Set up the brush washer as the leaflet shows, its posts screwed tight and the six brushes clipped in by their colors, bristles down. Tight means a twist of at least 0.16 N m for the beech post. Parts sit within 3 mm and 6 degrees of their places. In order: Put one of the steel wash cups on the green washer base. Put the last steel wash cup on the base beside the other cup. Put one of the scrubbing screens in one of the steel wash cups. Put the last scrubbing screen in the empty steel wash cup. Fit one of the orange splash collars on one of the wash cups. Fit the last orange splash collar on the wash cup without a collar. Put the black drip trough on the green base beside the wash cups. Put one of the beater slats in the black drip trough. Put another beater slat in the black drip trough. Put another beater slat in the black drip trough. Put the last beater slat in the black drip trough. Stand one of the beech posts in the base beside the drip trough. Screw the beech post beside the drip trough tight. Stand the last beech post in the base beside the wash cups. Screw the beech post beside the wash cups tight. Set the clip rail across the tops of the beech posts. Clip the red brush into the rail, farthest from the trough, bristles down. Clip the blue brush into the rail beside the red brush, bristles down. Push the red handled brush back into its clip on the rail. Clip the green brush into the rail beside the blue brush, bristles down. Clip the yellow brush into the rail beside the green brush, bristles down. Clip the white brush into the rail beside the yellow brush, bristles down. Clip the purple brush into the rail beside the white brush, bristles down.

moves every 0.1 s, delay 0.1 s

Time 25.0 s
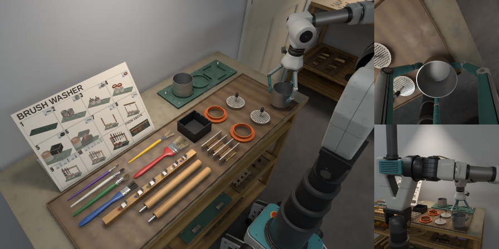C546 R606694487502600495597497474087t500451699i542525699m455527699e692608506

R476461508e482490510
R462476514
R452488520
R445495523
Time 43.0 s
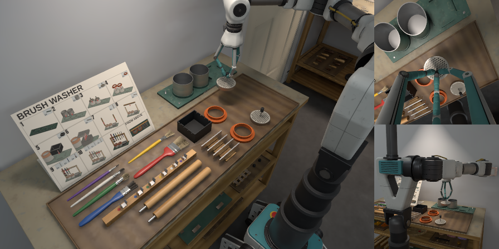C546 R541675492502600495597496474008t500490699i510506699m491505699e628604514

R448488515
R449491515t500508497
R450494516t500509496i487492494m511494495
R450499515t500511496i485491493m513492494
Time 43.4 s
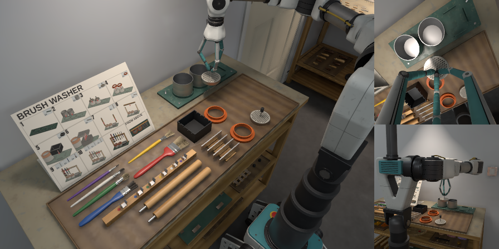C546 R525671497503600495597496474009t500489699i510506699m491505699e613603510

R450503515t500512496i484490493m514491494
R453506514
R457506513
R464505511
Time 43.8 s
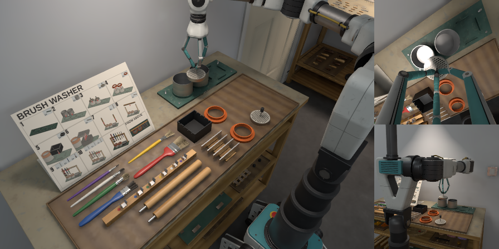C546 R509672502503600495597496474008t500489699i510505699m491505699e598602502

R470504509
R478503506
R484501504t500507498i489493496m509495497
R491500502m509495496
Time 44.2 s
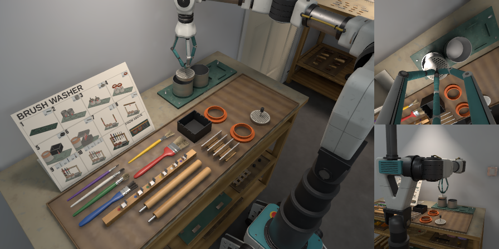C546 R498674505503600495597496474008t500489699i510505699m491505699e586603494

hold
hold
hold
hold
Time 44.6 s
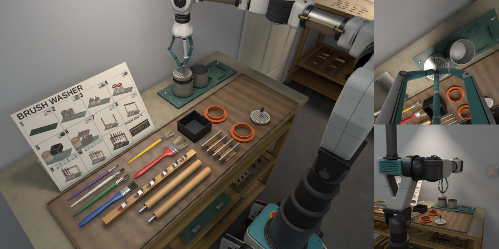C546 R496674506502600496597497474009t500489699i510505699m491505698e584603492

R501499498
R502501498
R502503497
R502505498
R501506497
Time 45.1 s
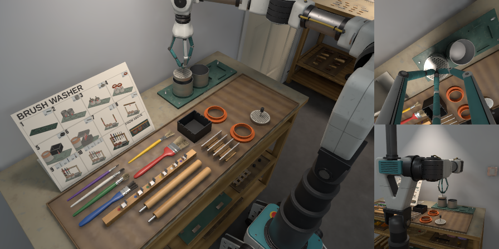C546 R496675506502600496597497474009t500489699i510505699m491505698e584603492

R501506498
R500507497
R500507498
R500507497
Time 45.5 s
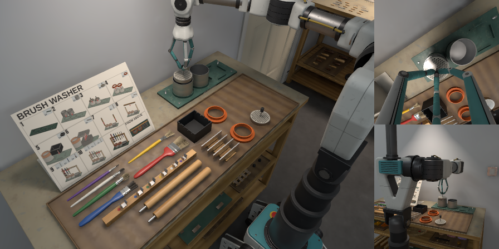C546 R496677506502600496597497474009t500489699i510505699m491505698e585604492

R501506497
R501506497
R501506498
R500506498
